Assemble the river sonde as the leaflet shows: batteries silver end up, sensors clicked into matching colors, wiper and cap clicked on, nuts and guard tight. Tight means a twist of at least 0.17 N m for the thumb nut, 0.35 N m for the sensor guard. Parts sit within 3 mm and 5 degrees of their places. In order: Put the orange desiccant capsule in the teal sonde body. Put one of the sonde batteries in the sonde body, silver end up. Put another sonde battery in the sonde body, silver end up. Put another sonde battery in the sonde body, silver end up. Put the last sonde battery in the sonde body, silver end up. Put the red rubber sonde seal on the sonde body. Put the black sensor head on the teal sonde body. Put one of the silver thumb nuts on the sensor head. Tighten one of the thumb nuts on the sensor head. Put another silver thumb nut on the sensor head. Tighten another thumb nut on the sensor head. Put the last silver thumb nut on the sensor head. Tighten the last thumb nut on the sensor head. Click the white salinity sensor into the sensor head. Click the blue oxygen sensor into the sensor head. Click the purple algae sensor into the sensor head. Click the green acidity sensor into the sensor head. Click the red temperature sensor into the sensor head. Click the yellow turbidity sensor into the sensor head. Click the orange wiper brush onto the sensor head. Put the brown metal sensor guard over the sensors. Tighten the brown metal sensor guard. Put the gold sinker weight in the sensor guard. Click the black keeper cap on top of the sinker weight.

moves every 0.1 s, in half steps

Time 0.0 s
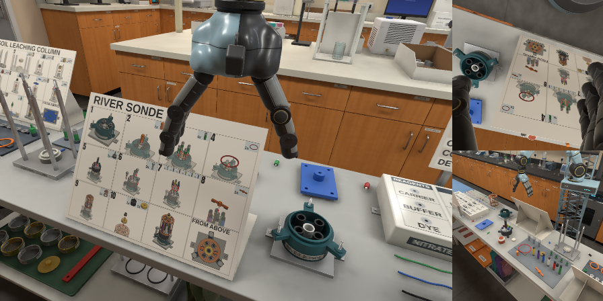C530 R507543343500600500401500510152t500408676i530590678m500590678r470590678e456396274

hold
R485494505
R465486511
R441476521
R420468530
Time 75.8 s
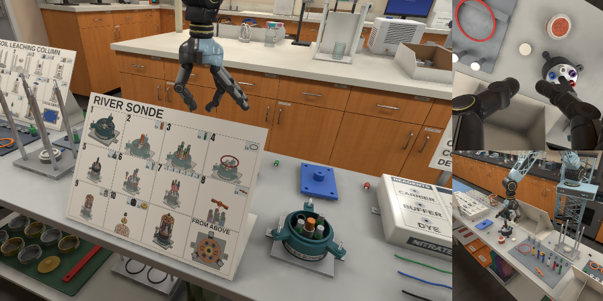C530 R486563431500600499600500500022t500476676i530624658m500521678r470623659e434417363

R392508540502512501500
R391506537500512500500r500503497
R390508536500512500500
R392510535500512500500r500505496e444502514
R393510533500512500500
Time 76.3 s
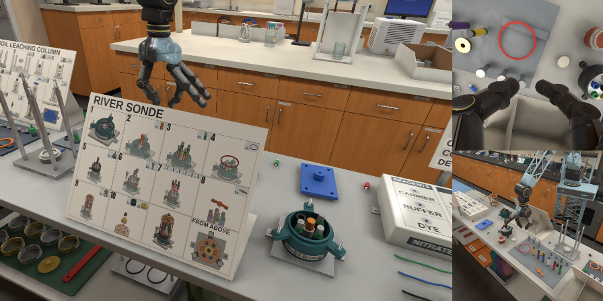C530 R458566441500600500599500488022t500476676i530625657m500521678r470624658e418416367

R395510534500512500500r500502498
R392510535499510502500
R391510537499510502500
R391510537500512500500
R391510537502512501500
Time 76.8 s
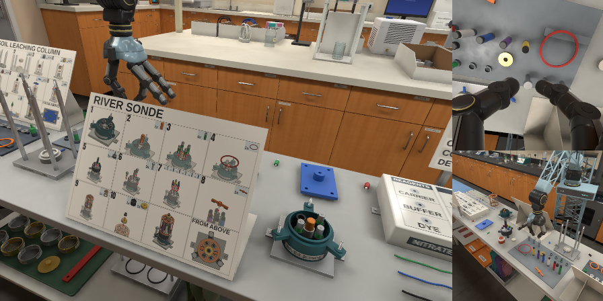C530 R429568450500600499597500478022t500476676i530625657m500521678r470625657e402419371

R393510538502512501500
R398512531500510500500
R401520524500508500500
R406528513500506500500
R415534501502504501500
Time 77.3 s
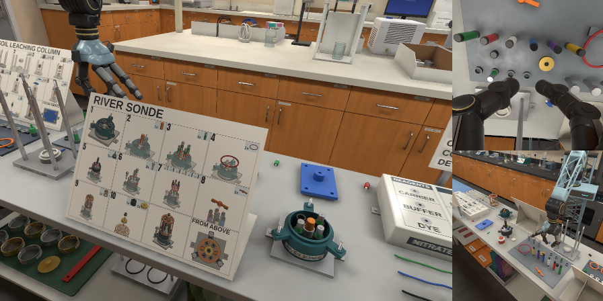C530 R406573457500600499595499470022t500476676i530625657m500521678r470625657e386424375

R421538493502502501500
R426542486
R431544484
R435546484
R445548486
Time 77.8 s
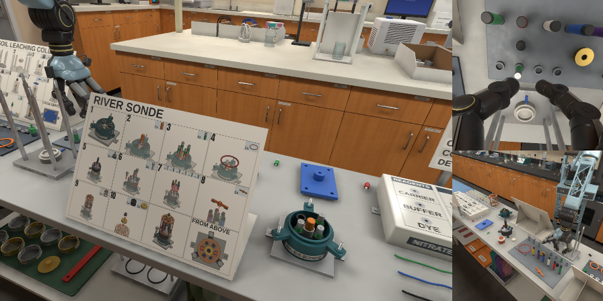C530 R386584453500600500595500469022t500476676i530625657m500521678r470625657e375429376

R463552491
R480554496
R492554499
R498548499
R501536498
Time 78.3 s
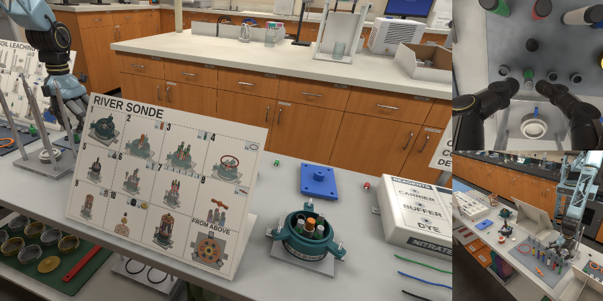C530 R381597452500600500595500469022t500476676i530625657m500521678r470625657e372438381

R503524499
hold
R500502500
hold
hold
Rt500503500m500497500
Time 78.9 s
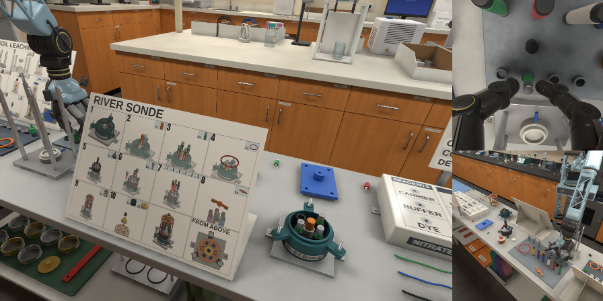C530 R381601452500600500595500469021t500476676i530625657m500521678r470625657e372439382

Rt500505500m500495500
Rt500505500m500495500
Rt500505500m500494500
Rt500505500m500494500
Rt500501500m500497499
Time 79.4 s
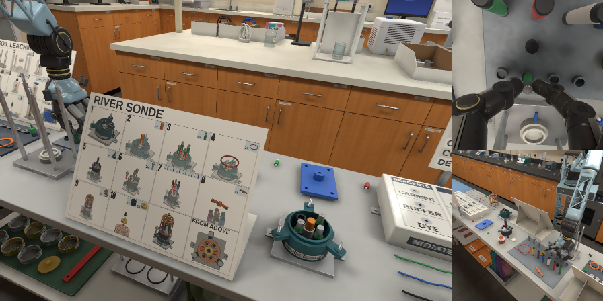C530 R381601452500600500595500469011t500482676i530625657m500516679r470625657e372439382

Rt500505498i500496503m500491496r500496503
Rt500509496i500493506m500484493r500493506
Rt500511495i500492506m500483492r500493506
Rt500512495i500492506m500482492r500492506
Ri500492506r500492506
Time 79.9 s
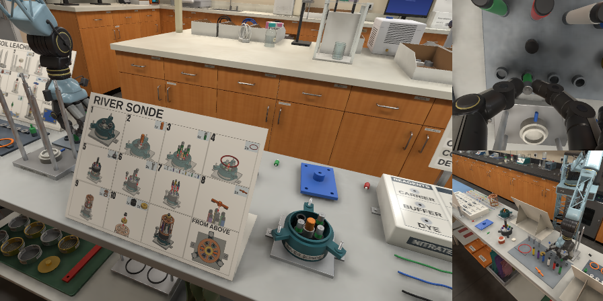C530 R381601452500600500595500469008t500483675i530615664m500515678r470615664e372439382

Ri500492505r500492506
Ri500492505r500492505
R500494500i500492505r500492505
R500480500i500492505r500492505
R500462500i500492504r500492505
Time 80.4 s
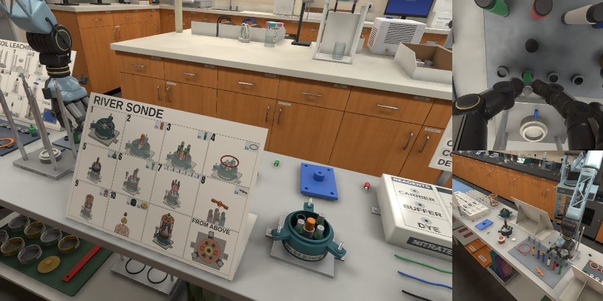C530 R381598452500600500595500469008t500483675i530603672m500515678r470603673e372438382

R500446500i500491504r500494503
R506438500
R517432505
R531434509498496499500i500498501r500497501
R549438512498494499500
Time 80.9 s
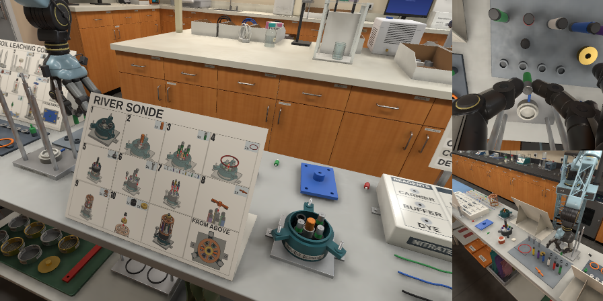C530 R385582453500600500596500471008t500483675i530595676m500515678r470597676e374429375

R561440515500494500500
R566440514499494502500
R569442511499492502500
R575450507500492500500
R586458497500492500500
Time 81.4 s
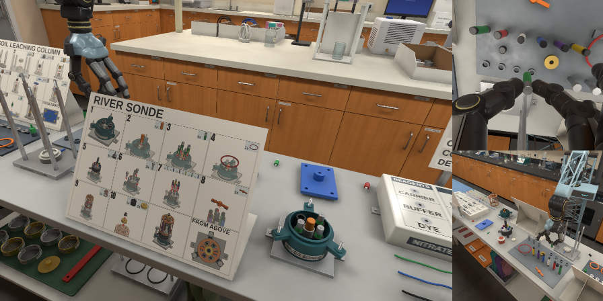C530 R404567456500600500597500477008t500483675i530594676m500515678r470596676e385421372

R596472482498490499500
R605484472498490499500e564480487
R606488468500492500500
R607488467500492500500
R606490464500492500500
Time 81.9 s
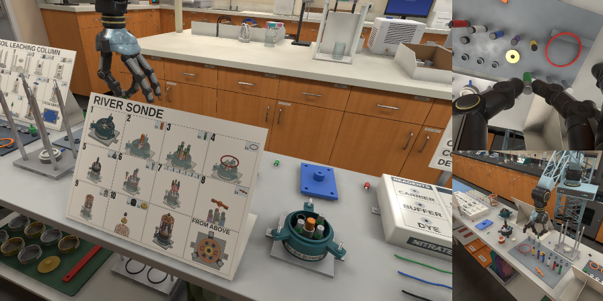C530 R428563450500600500599500485008t500483675i530594676m500515678r470596676e401416368

R605492466498492499500
R608492465498490499500
R608490465500490500500
R608488465500492500500
R610488465500492500500
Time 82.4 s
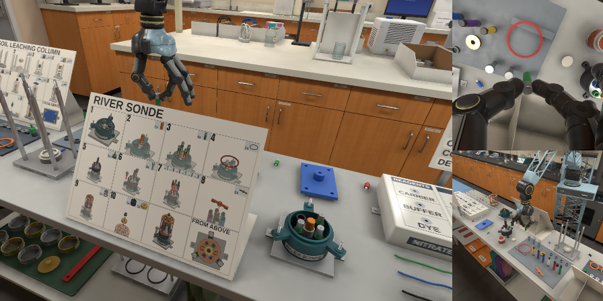C530 R459560439500600500600500494008t500483675i530594676m500515678r470596676e416414365

R608490469501492498500
R609490467501492498500
R606490464498490499500
R607492462498490499500
R605492461500490500500
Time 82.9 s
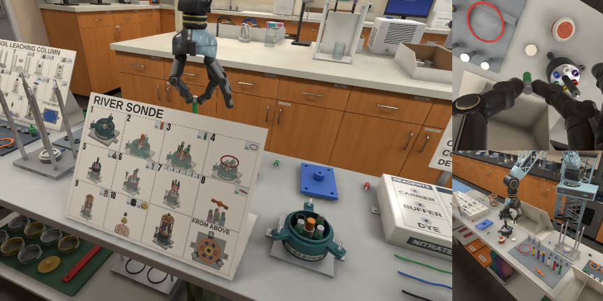C530 R487558430500600499600500502008t500483675i530594676m500515678r470596676e431414361

R604494459500490500500
R603496456500490500500
R602500453501490498500
R598502447501488498500
R597504443500488500500
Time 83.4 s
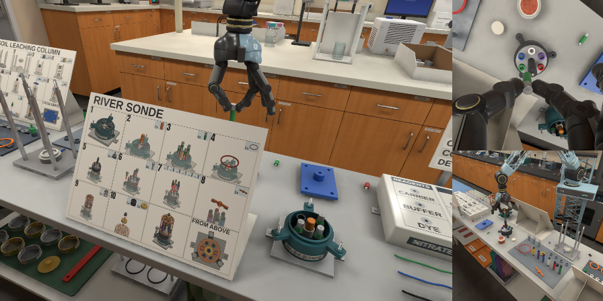C530 R514558418500600500599500513008t500483675i530594676m500515678r470596676e446416356

R595508442500488500500
R594510440500486500500
R593508439501486498500
R593508439501486498500
R591512436500486500500
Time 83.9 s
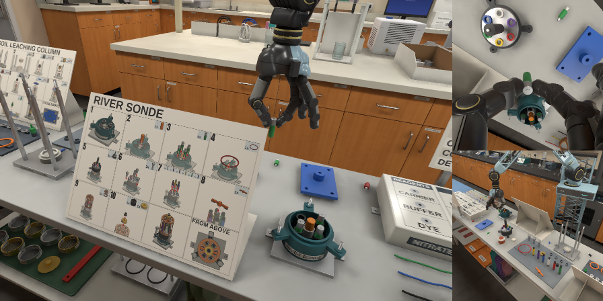C530 R538560402500600500597500525008t500483675i530594676m500515678r470596676e462420349

R593512437500486500500
R593510437500486500500
R588512435501486498500
R579518429501486498500
R555524419500488500500
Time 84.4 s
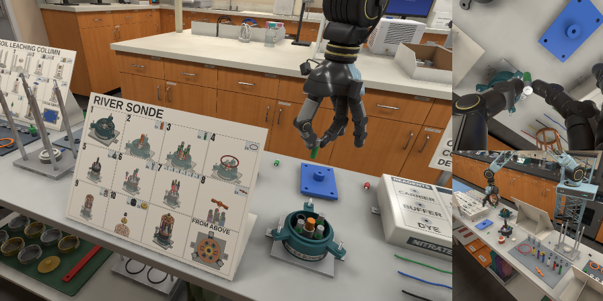C530 R559564387500600500593500537008t500483675i530594676m500515678r470596676e477426341

R516532414500492500500
R478536413501496498500
R449536418
R444540431
R455552451
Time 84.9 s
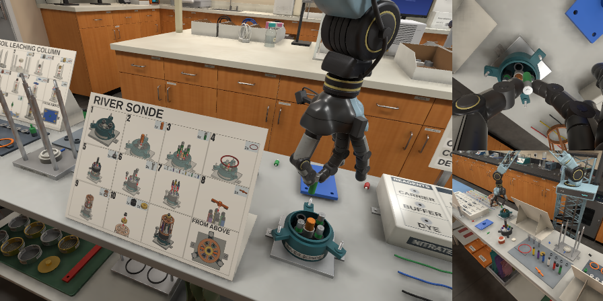C530 R553575364501600500592499540008t500483675i530594676m500515678r470596676e479421332

R471558471
R486550488
R497532497
hold
R500502500
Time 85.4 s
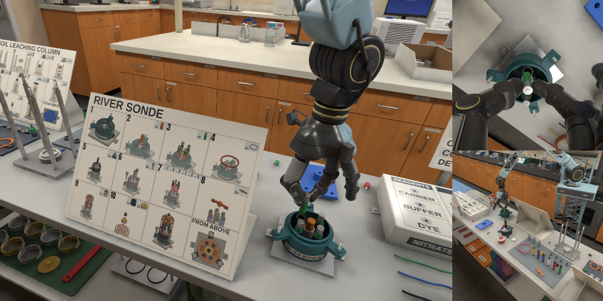C530 R551584362500600500592500540008t500483675i530594676m500515678r470596676e483425333

hold
hold
R500502500
R499506497
R499508497502500496500
R498510499
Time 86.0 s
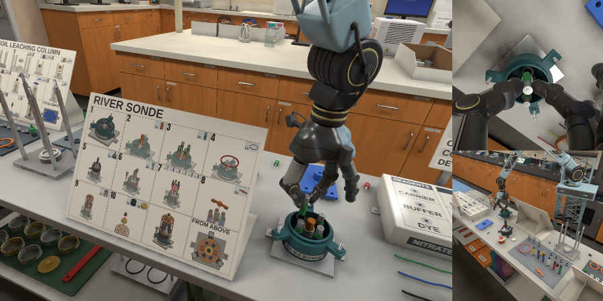C530 R551585361502600500592498540008t500483675i530594676m500515678r470596676e483425333

R498510499502500496500
R498512499
R500510500503500499500
R500508500
R501510498501498498500
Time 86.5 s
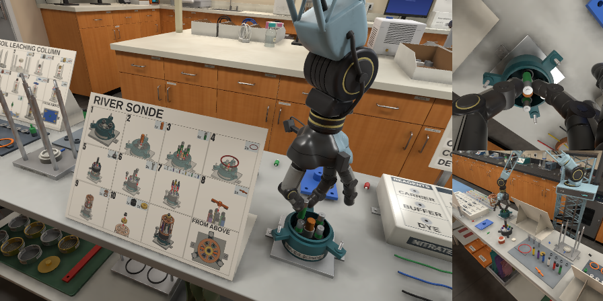C530 R551588361503600502592497540008t500483675i530594676m500515678r470596676e484426333

R500510500
R500510500
R500510500
R500512500
R499512502
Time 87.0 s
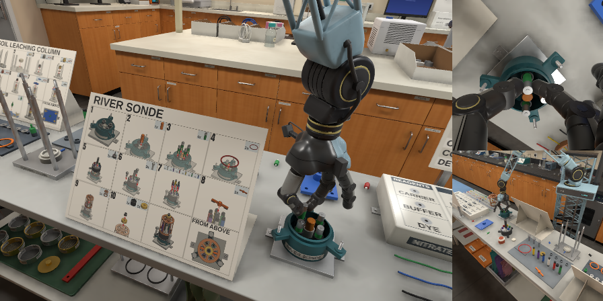C530 R551591361504600502591496541008t500483675i530594676m500515678r470596676e485428333

R498510499
R498510499
R498510499
R500510500
R500510500
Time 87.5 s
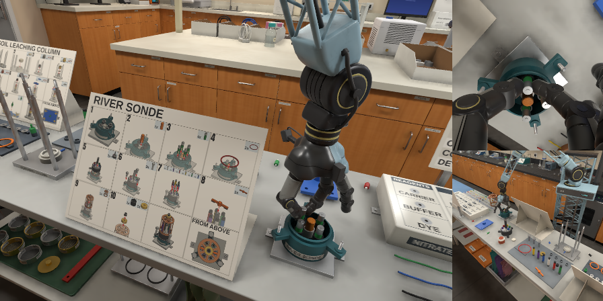C530 R551594361503600502591496541008t500483675i530594676m500515678r470596676e486430334

R500510500
R500510500
R500500500
R498498499
hold
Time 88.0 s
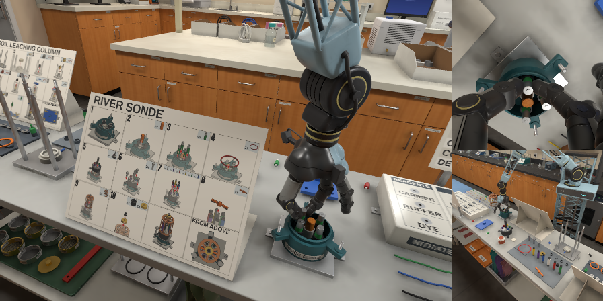C530 R551594361503600502591496541008t500484675i530594676m500515678r470596676e487430334

hold
hold
hold
Rt500508497m500485494r500499500
Rt500503499m500494498
Rt500499500m500501500r500501500
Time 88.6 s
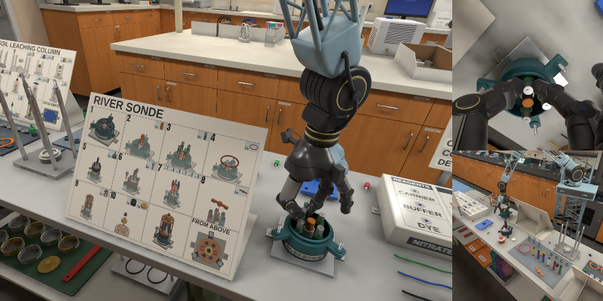C530 R551594361504600502591496541009t500483675i530594676m500516678r470595676e487430334

Rr500501500
Rt500499500
Rt500498500m500500499
Rt500496500i500502499m500502499r500502499
Rt500493500i500510495m500505499r500509495
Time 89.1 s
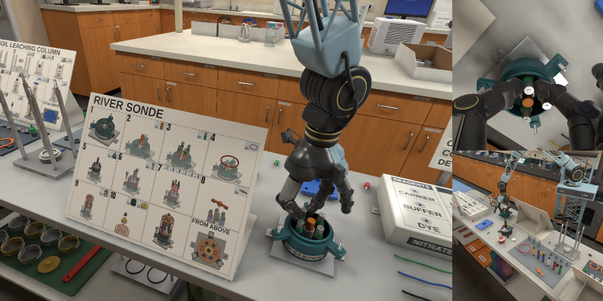C530 R551594361504600502591496541013t500482675i530595675m500519678r470597675e487430334

Rt500491501i500520489m500505500r500517490
Rt500491501m500502500r500516490
R497496501t500491502i500514491r500515490
R497468501498502504500t500491502i500511492r500512492
R497436501497502507500t500491503i500509493r500509493
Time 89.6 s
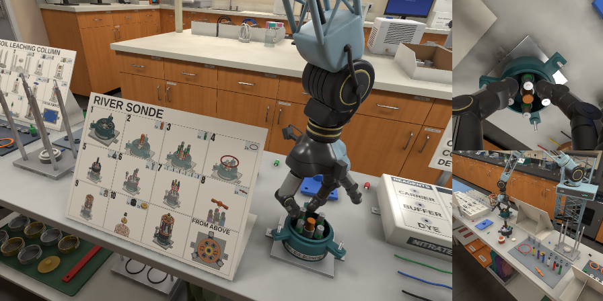C530 R551592361503600501591497541024t500475675i530618662m500522678r470619662e486429334

R499440502496500505500t500498501i500506495r500506495
Rt500503500
R500498500499500502500t500505499i500502498
R501502498
hold
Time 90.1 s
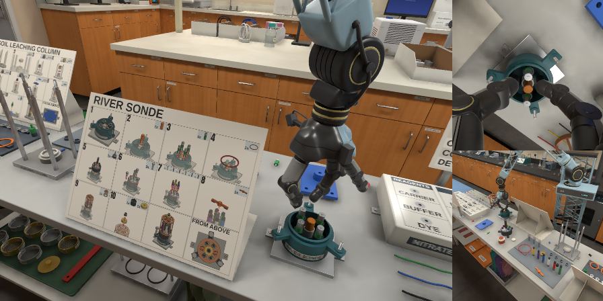C530 R551584361500600500591500541023t500475676i530624657m500522678r470624657e483425333

hold
Rt500501500
R504492506500502500500t500496500m500504500
R512478522500506500500t500493500m500508500
R522460542500510500500t500490500m500511500
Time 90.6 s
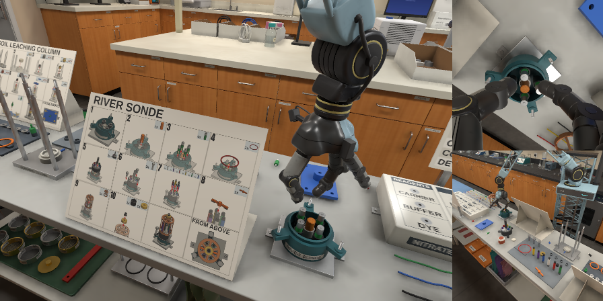C530 R552582363500600500592500539029t500473676i530624657m500525678r470624657e482425334

R532446559500512500500t500489500m500511500
R531438571500516500500t500488500m500511500
R521436580500518500500t500488500m500511500
R499442586500522500500t500488500m500511500
R469454589500524500500t500488500m500512500
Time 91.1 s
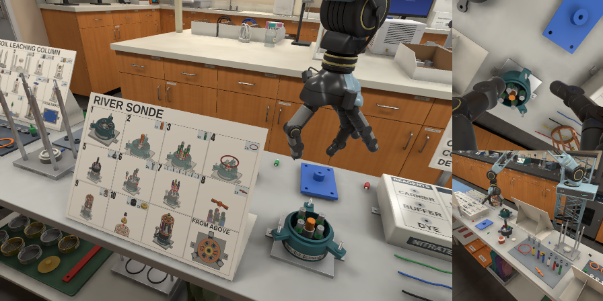C530 R556566384500600500598500522066t500455676i530625657m500544678r470624657e476425341

R445470585498522499500t500487500m500512500
R424484579500522500500t500487500m500512500
R415492573500522500500t500487500m500511500
R413494570500520500500t500488500m500511500
R413494570500520500500t500488500m500511500
